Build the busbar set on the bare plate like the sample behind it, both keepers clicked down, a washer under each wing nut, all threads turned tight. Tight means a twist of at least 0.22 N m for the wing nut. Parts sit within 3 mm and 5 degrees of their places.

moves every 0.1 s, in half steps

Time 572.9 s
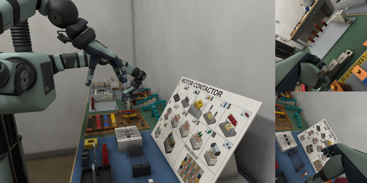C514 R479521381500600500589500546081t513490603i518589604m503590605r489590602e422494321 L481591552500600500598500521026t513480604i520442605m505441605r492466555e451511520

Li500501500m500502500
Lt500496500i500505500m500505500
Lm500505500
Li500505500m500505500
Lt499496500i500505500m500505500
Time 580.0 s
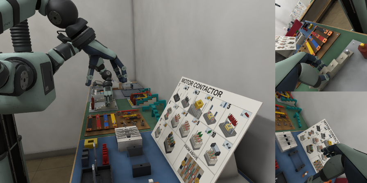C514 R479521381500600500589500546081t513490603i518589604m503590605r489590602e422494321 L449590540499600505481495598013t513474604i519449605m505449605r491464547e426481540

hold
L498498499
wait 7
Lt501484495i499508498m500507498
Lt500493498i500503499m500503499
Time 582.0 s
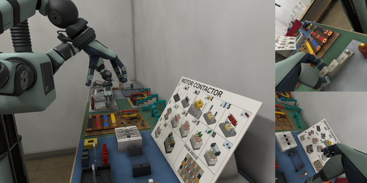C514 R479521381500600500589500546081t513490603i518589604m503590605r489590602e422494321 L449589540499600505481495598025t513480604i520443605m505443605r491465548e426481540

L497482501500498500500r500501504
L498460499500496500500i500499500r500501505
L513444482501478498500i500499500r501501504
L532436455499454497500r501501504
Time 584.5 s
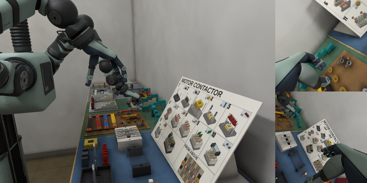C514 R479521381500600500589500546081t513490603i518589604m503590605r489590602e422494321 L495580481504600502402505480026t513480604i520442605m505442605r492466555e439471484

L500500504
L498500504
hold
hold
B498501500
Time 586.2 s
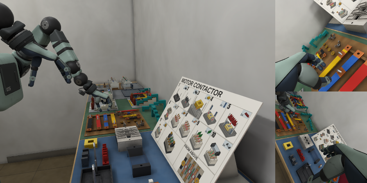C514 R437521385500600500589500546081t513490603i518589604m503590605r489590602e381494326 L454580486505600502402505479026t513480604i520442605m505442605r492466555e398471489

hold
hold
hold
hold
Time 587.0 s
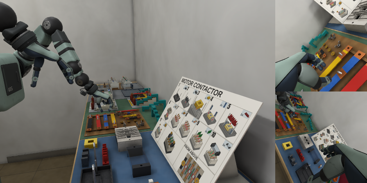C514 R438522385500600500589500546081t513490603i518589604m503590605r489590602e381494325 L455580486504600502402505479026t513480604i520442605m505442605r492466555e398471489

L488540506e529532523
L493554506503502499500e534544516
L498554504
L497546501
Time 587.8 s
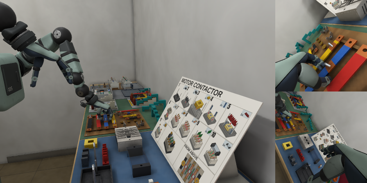C514 R438521385500600500589500546081t513490603i518589604m503590605r489590602e381494325 L454595487505600503402505481026t513480604i520442605m505442605r492466555e407483493

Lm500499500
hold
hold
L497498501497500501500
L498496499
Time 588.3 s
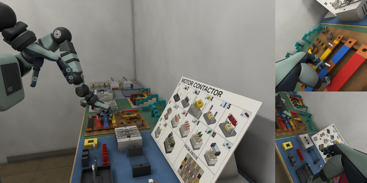C514 R438522385500600500589500546081t513490603i518589604m503590605r489590602e381494325 L454595486504600502402505480026t513480604i520442605m505442605r492466555e407483493

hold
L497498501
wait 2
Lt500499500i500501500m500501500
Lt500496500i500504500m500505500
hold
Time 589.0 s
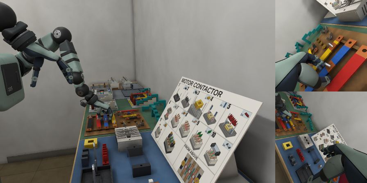C514 R438521385500600500589500546081t513490603i518589604m503590605r489590602e381494325 L454594486504600502402504480022t513478604i520443605m505443605r492466555e407482494

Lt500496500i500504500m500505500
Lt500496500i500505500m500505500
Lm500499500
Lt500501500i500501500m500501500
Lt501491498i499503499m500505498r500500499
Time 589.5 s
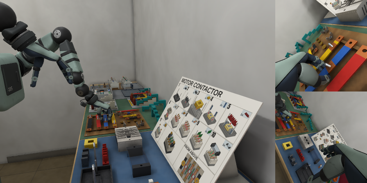C514 R438521385500600500589500546081t513490603i518589604m503590605r489590602e381494325 L454594486504600502402505480018t513477605i520447606m505446606r492466555e407482494

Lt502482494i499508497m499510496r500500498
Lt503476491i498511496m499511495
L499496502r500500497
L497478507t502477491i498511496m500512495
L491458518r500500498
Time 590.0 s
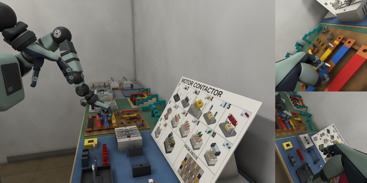C514 R438522385500600500589500546081t513490603i518589604m503590605r489590602e381494325 L454593487504600502402504480015t513474604i519447605m505447605r492466552e406481494

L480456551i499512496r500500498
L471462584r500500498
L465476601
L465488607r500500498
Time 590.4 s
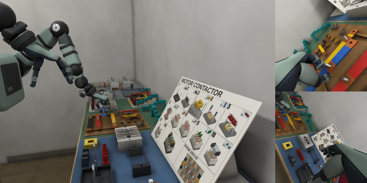C514 R438521385500600500589500546081t513490603i518589604m503590605r489590602e381494325 L449586501504600502402504480015t513475604i520448605m506447605r492466550e400473506

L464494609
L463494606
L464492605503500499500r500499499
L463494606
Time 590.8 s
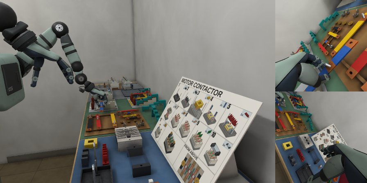C514 R438522385500600500589500546081t513490603i518589604m503590605r489590602e381494325 L442585524504600502402504480015t513475604i520448605m506447605r492466548e392472526

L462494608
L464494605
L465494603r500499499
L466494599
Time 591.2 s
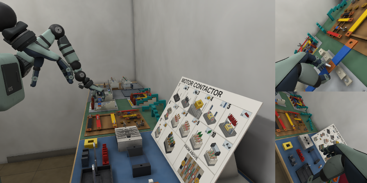C514 R438521385500600500589500546081t513490603i518589604m503590605r489590602e381494325 L435584546504600502402504480015t513475604i520448605m506447605r492465548e379473542

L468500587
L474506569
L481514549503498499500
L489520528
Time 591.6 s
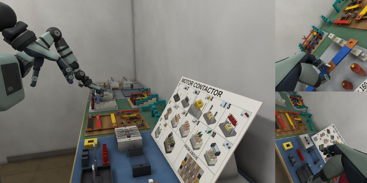C514 R438521386500600500589500546081t513490603i518589604m503590605r489590602e381494325 L429586562504600502402505480015t513475604i520448605m506447605r492464547e373476550

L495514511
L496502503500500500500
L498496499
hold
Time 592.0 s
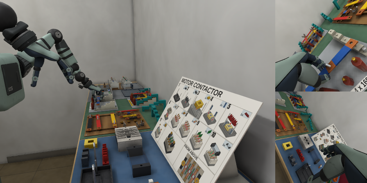C514 R438521386500600500589500546081t513490603i518589604m503590605r489590602e381494325 L429588563504600503402505479015t513475604i520448605m506447605r492464547e373478551

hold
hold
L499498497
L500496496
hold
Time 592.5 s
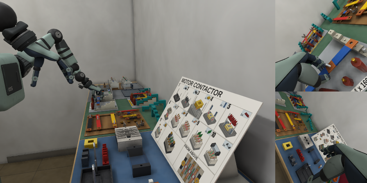C514 R438521386500600500589500546081t513490603i518589604m503590605r489590602e381494325 L429588563504600503402505479015t513475604i520448605m506447605r492464547e373478551

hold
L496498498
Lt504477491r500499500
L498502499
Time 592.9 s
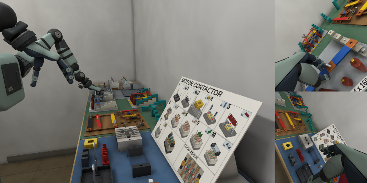C514 R438521385500600500589500546081t513490603i518589604m503590605r489590602e381494325 L429588563504600503402505479015t513475604i520448605m506447605r492464547e373478551

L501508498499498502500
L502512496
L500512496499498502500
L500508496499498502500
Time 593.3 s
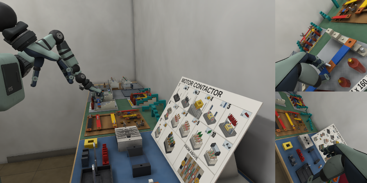C514 R438521385500600500589500546081t513490603i518589604m503590605r489590602e381494325 L429591562503600502403503478015t514475604i521448605m506448605r492464547e375480551

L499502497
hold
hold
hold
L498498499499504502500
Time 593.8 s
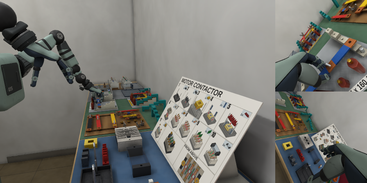C514 R438521385500600500589500546081t513490603i518589604m503590605r489590602e381494325 L429591562502600502403503478015t514475604i521448605m506448605r492464547e376480551

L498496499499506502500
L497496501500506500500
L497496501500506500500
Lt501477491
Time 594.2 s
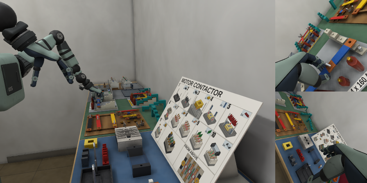C514 R438521385500600500589500546081t513490603i518589604m503590605r489590602e381494325 L429591562501600501402502482015t514475604i521448605m506448605r492464547e375480551

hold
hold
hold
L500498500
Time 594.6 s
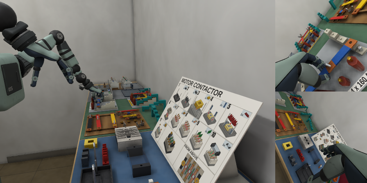C514 R438521385500600500589500546081t513490603i518589604m503590605r489590602e381494325 L429591562502600501402502482015t513475604i520448605m506448605r492464547e375480551

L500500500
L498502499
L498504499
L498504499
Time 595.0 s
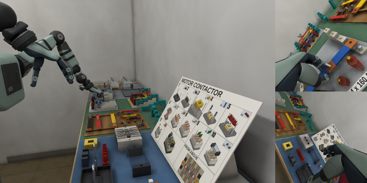C514 R438521385500600500589500546081t513490603i518589604m503590605r489590602e381494325 L430592562502600501402502482015t513475604i520448605m506448605r492464547e376481551

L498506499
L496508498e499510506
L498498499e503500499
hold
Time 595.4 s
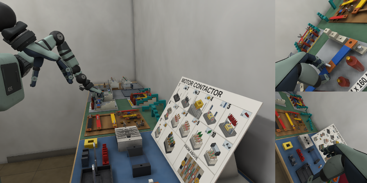C514 R438521385500600500589500546081t513490603i518589604m503590605r489590602e381494325 L430592562502600501402502482015t513475604i520448605m506448605r492464547e376481552

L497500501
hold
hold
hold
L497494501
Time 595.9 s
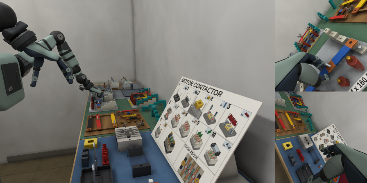C514 R438521385500600500589500546081t513490603i518589604m503590605r489590602e381494325 L430592562502600501402502482015t513475604i520448605m506448605r492464547e376481551

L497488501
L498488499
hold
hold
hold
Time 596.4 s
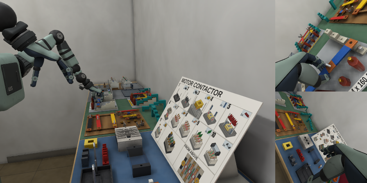C514 R438521385500600500589500546081t513490603i518589604m503590605r489590602e381494325 L429590562501600501402502482015t513475604i520448605m506448605r492464547e375480551

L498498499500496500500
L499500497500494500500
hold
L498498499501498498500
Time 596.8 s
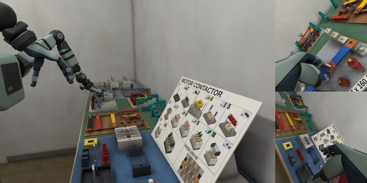C514 R438521385500600500589500546081t513490603i518589604m503590605r489590602e381494325 L430591562501600501402502480015t513475604i520448605m506448605r492464547e376480551

hold
hold
hold
hold
L498498499502498501500
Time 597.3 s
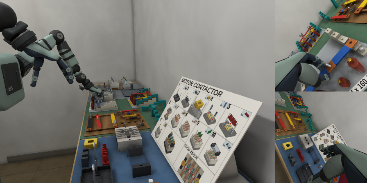C514 R438521385500600500589500546081t513490603i518589604m503590605r489590602e381494325 L430591562502600502402502479015t513475604i520448605m506448605r492464547e376480551

L498500499
L499504497
L498506499
L498506499
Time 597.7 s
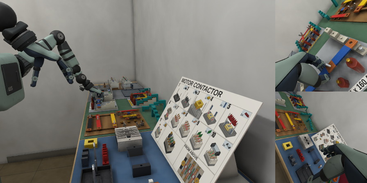C514 R438521385500600500589500546081t513490603i518589604m503590605r489590602e381494325 L430592562501600503402502478015t513475604i520448605m506448605r492464547e377480551

L498506499
L496504498
L496502500t503477491
hold
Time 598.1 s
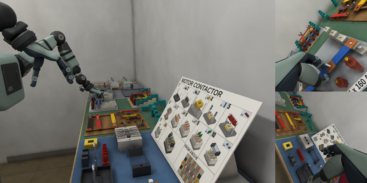C514 R438521385500600500589500546081t513490603i518589604m503590605r489590602e381494325 L430593562502600503402502478015t513475604i520448605m506448605r492464547e377481551

hold
Lt502482494i498508497m499509496
Lt501494498i499503499m499503499
L498502499t500501500i500499500m500499500
hold
Li500499500
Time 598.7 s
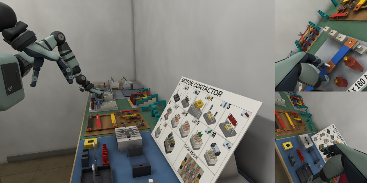C514 R438521385500600500589500546081t513490603i518589604m503590605r489590602e381494325 L429593562502600503402502478018t513477604i520446605m506446605r492464547e377482551

Lt500501500i500499500m500499500
Lt500503500i500497500m500497500
Lt500504500i500496500m500496500
Lt500503500i500497500
Lt500501500r500501504
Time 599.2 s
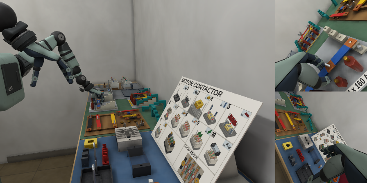C514 R438521385500600500589500546081t513490603i518589604m503590605r489590602e381494325 L429593562501600503402502478025t513480604i520443605m506443605r492464547e377482551

L499494502r500503505
L498476499m499500500r500502506
L498454495r500501504
L499438473r500500503
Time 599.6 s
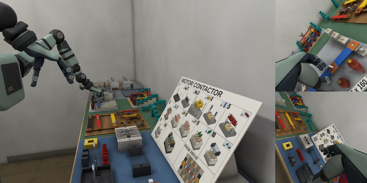C514 R438521386500600500589500546081t513490603i518589604m503590605r489590602e381494325 L430589561502600503402502478026t513480604i520442605m505442606r492466553e376478549

L503434448r500500502
L504450422498500499500
L503470404r500500501
L504488398
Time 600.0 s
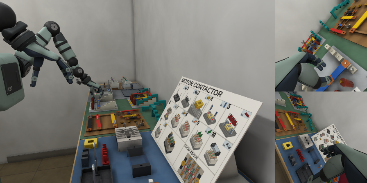C514 R438521385500600500589500546081t513490603i518589604m503590605r489590602e381494325 L430578546502600502402503479026t513480604i520442605m505442606r492466555e375467539

L504498398
L503502395501502498500
L503504395
L504504393
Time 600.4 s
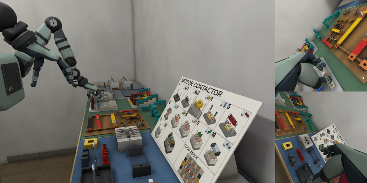C514 R438521385500600500589500546081t513490603i518589604m503590605r489590602e381494325 L431578527503600503402503479026t513480604i520442605m505442606r492466555e385464524

L503504395498500499500
L503504395
L507504397498500499500
L503506400
